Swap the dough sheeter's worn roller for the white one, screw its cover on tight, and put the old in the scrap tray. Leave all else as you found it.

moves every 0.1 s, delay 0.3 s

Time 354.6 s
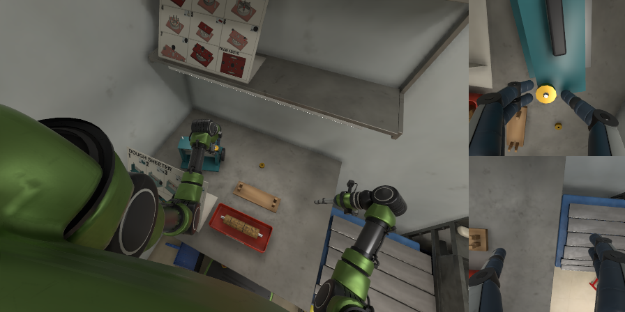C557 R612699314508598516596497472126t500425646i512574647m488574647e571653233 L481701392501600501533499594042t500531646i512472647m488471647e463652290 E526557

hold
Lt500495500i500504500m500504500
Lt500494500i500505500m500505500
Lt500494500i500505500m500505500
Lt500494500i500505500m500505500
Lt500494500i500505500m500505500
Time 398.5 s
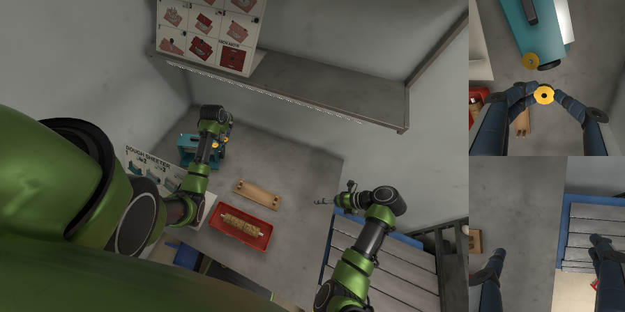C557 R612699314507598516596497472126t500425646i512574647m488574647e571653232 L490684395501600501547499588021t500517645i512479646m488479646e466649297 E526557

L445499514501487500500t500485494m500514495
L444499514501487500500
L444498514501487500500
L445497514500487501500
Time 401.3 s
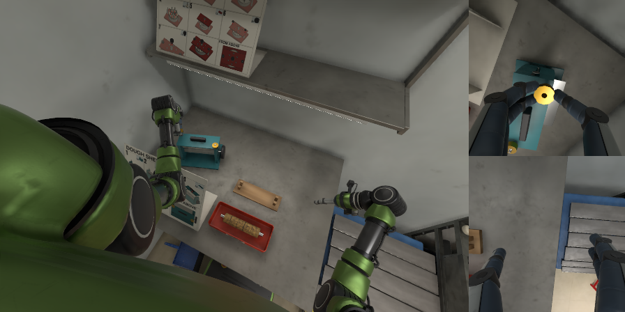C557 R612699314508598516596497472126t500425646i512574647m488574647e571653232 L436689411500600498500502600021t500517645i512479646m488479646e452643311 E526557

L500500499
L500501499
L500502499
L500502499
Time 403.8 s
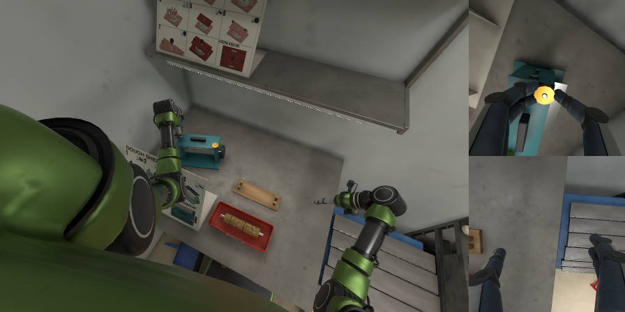C557 R612699314508598516596497472126t500425646i512574647m488574647e571653232 L436694411500600498500502600021t500518645i512480646m488479646e452643311 E526557

L500499499500509500500
L501499499501515500500
L501499499501520500500
L501499499501522500500
L501499499501523500500
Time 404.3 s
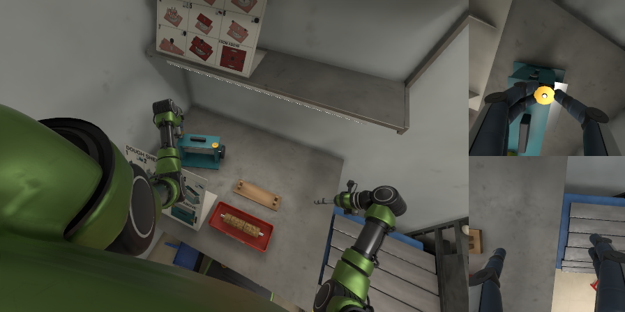C557 R612699314508598516596497472126t500425646i512574647m488574647e571653232 L436694411499600498506502600021t500518645i512480646m488479646e452643311 E526557

L501499499501523500500
L501499499501523499500
L500499499500523499500
L500499499500523499500
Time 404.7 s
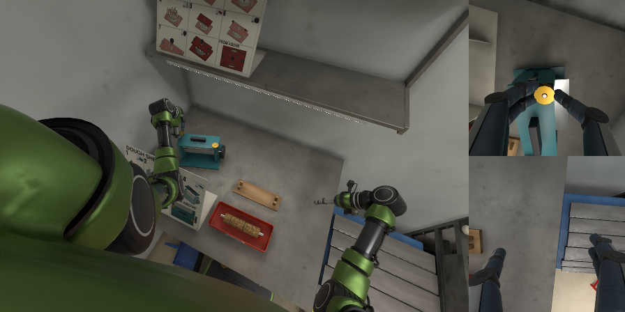C557 R612699314508598516596497472126t500425646i512574647m488574647e571653232 L436694411499600500531501595021t500518645i512480646m488479646e450643311 E526557

L500499499500523500500
L501499498501523499500
L500499498501523499500
L500499498500523499500
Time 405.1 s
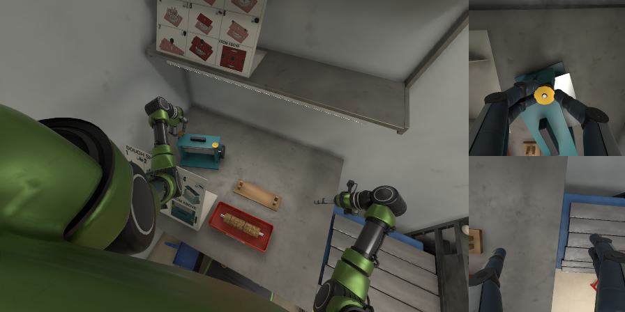C557 R612699314508598516596497472126t500425646i512574647m488574647e571653232 L436694411499600500558500581021t500518645i512480646m488479646e448641314 E526557

L500499498500523499500
L501499498500523500500
L501499498500523499500
L501499498500523500500
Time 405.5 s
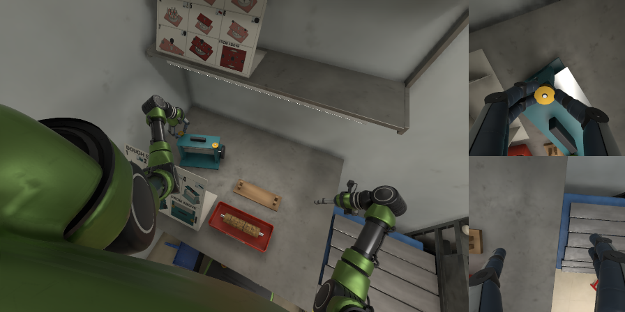C557 R612699314508598516596497472126t500425646i512574647m488574647e571653232 L436694411500600501578499562021t500518645i512480646m488480646e446638317 E526557

L500499498500523499500
L500499498500523500500
L500499498500523500500
L500499498500523500500
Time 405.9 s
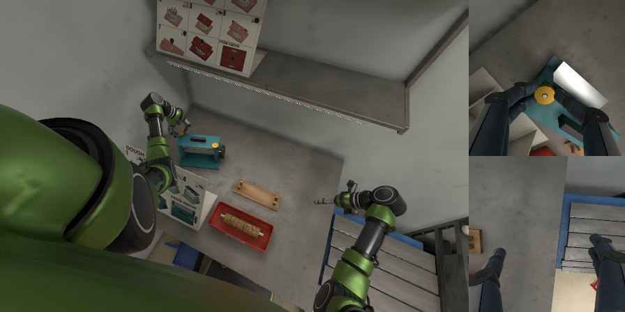C557 R612699314508598516596497472126t500425646i512574647m488574647e571653232 L436694411501600501592499539021t500518645i512480646m488480646e444635321 E526557

L500499498500523500500
L500499498500523499500
L500499498500523500500
L500499498500523500500
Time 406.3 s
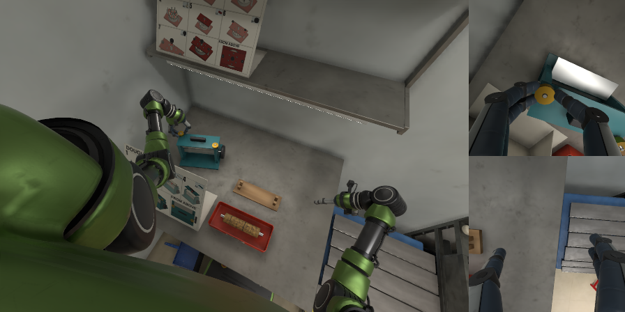C557 R612699314508598516596497472126t500425646i512574647m488574647e571653232 L436694411501600501599499513021t500518645i512480646m488480646e443631326 E526557

L500499498500523500500
L500499498500523500500
L500499498500523500500
L500499498500523500500
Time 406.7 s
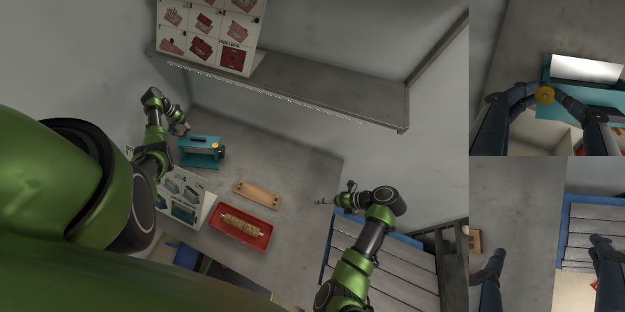C557 R612699314508598516596497472126t500425646i512574647m488574647e571653232 L436694411501600501599499486021t500518645i512481646m488480646e442627330 E526557

L500499498499523500500
L500499498499522500500
L500499498500520500500
L500499498500516500500
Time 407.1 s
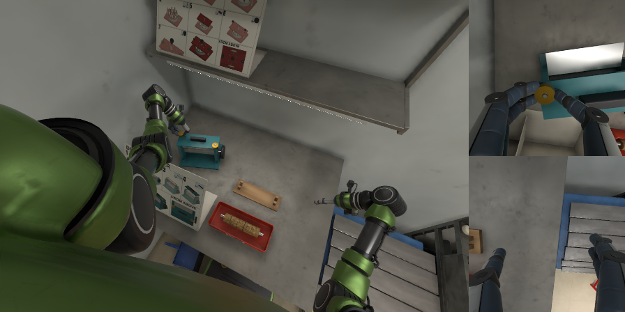C557 R612699314508598516596497472126t500425646i512574647m488574647e571653232 L436694411501600500593499463021t500518645i512481646m488480646e442623334 E526557

L500499498500510500500
hold
L500499498
hold
